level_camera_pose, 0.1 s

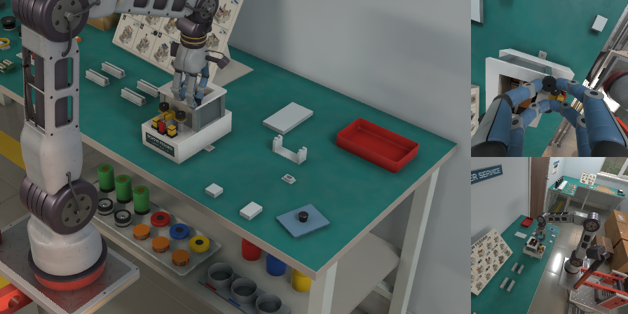R -89 947 1515, -7 100 2, -36 0 -93, 17, tips 18 -17 146, 18 17 146, -18 5 142, -18 -5 141. Base. Camera 1100, 1 59 80, 100 -2 0
R478737629493600502464500407017t500500500i500500500m500500500r500500500 B500500500

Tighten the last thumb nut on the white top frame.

R478737629493600503454500411003t501532482i497456471m500470480r500530479
